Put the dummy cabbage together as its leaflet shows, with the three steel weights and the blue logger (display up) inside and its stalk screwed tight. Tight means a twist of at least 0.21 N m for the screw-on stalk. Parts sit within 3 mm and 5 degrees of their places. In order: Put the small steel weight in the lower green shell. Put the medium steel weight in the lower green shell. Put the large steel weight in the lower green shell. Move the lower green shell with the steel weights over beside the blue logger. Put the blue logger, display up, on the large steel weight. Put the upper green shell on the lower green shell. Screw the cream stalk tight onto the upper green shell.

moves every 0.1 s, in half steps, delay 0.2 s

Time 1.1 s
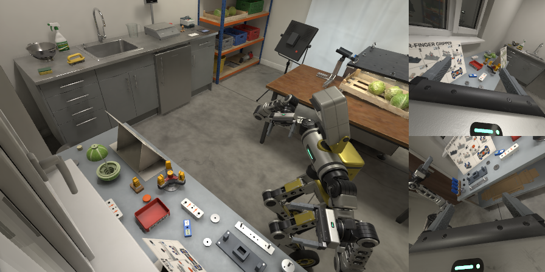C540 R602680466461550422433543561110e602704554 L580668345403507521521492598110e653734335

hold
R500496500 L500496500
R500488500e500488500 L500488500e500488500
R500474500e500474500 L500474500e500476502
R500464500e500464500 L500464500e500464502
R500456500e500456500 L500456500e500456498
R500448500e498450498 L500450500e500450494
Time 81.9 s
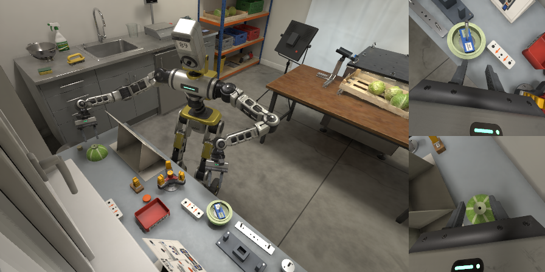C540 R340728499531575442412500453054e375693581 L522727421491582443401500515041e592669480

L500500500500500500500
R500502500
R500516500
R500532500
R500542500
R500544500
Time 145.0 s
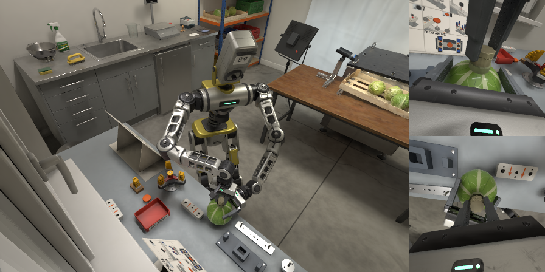C540 R529724397499600497410500544031e466675432 L525734394414514452451500587103e603687472

R505502504501560496500 L502524501
R504502501501562496500 L502526501
R502502501501562498500
R502502501501558498500
R501502503501536498500
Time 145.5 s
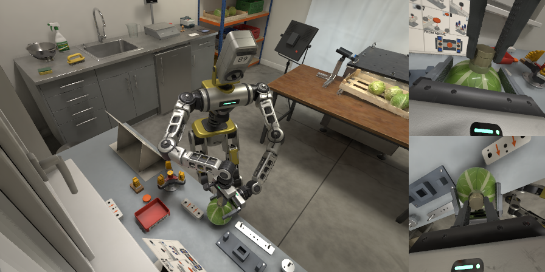C540 R530724398500600499453501588030e467677433 L524734394413514452451500587103e602687472

hold
hold
R501502503501518498500
R501502503501534498500
R501502503503540499500
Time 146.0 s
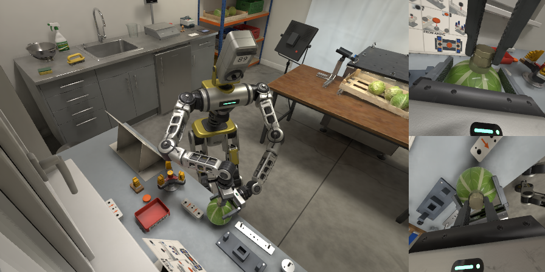C540 R530724398500600499474501596030e467677433 L524734394413514452452500588103e602687472

R499502502503542499500
R497502503502542501500
R497502503502538501500
R497502503502524501500
hold
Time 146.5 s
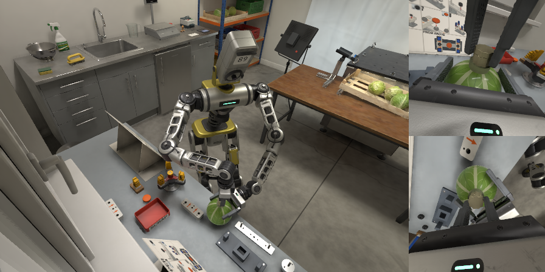C540 R530724398501600498509502600031e467678433 L524734394413514452452501588103e602687472

hold
hold
hold
R501502498500500500500
hold
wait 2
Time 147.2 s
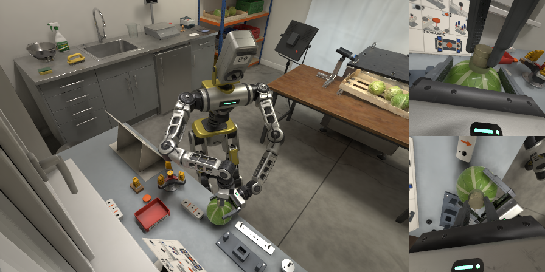C540 R530724397501600498515502599031e467679433 L524734394413514452452500588103e602687472

R499502497
hold
R501502498500500500500
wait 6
R500502500500500500525
R499502504502502501500
R498502506502504501500 L504524501
hold
hold
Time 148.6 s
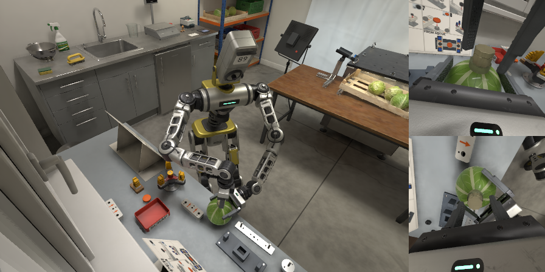C540 R530724398500600499516501599056e467679433 L524734394414514452451500587103e602687472

Re496476494
Re491454490
Re493452491
Re497454492
Re498452493
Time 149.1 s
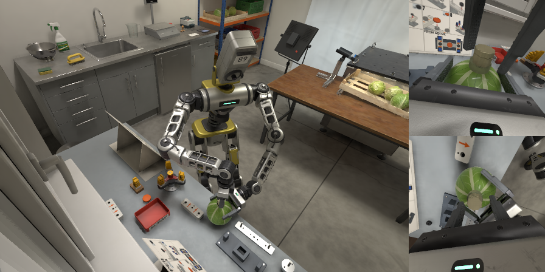C540 R530724398500600498516502599056e466671432 L524734394414514452451500587103e602687472

Re500450494
Re501452496
Re508456497
Re509454499 Le499502504
Re511446500 L504524501502500494514
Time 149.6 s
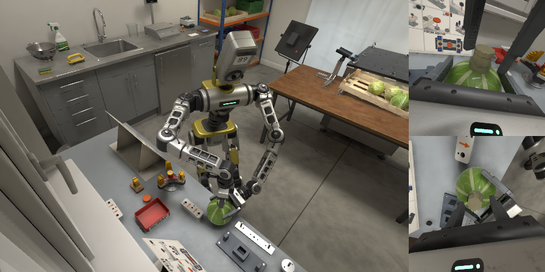C540 R530724398500600498517502599056e466661431 L524734394414514452451500587103e603687472

R501498498 L504520501
R500496500 L500504500
R499478502 L500490500501498496500
R497458503 L502476501
R492446516 L514468508
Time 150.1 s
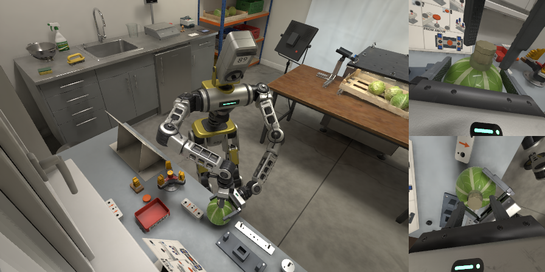C540 R530722398500600499516501599056e467651431 L525735394414517452451500587110e604686472

R485442535 L530472516
R480444546e464462516 L543474523
R477448549e469446520 L551478530
R477456549e479420528 L556478532
R483464540502500501500e491416531 L558478533
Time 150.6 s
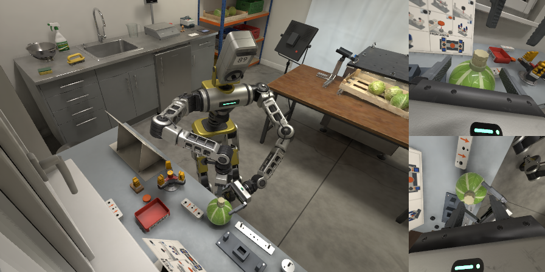C540 R526707408500600498516502599056e459641434 L534727399415517451450500587110e618680475

R487476529e495442526 L555478529
R492490514e498474512 L543486523
L525492514
L511496506
hold
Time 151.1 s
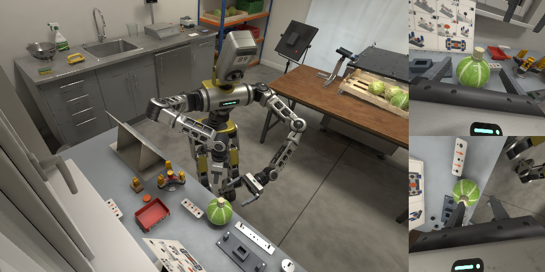C540 R523701414500600499516501599056e457628440 L546722406415517451450500587110e631674481

hold
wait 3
R500498500 L497502501
hold
hold
hold
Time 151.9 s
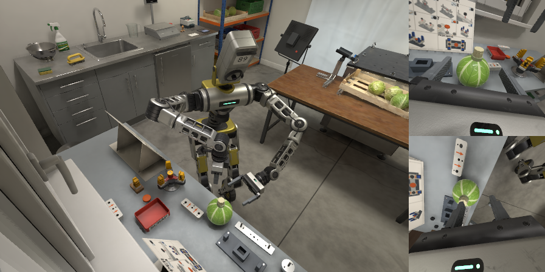C540 R523701414500600499516501599056e458628439 L546722407414517451451500587110e631674481

hold
hold
hold
hold
hold
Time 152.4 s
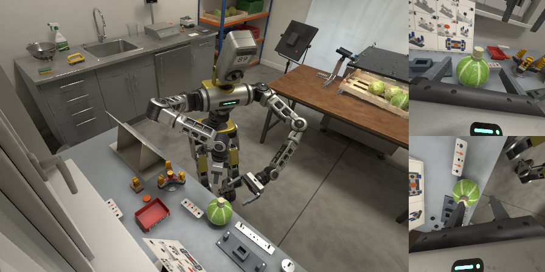C540 R523701414500600499516501599056e458628439 L546722407414517451450500587110e631674481

hold
hold
hold
hold
hold
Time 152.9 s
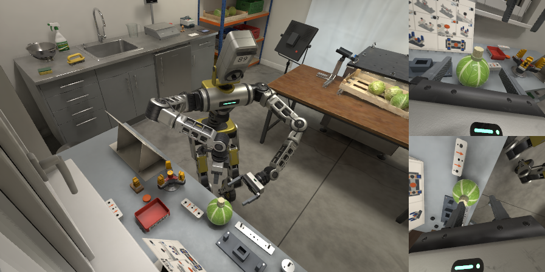C540 R523701414500600499516501599056e458628439 L546722407414517451450500587110e631674481

done
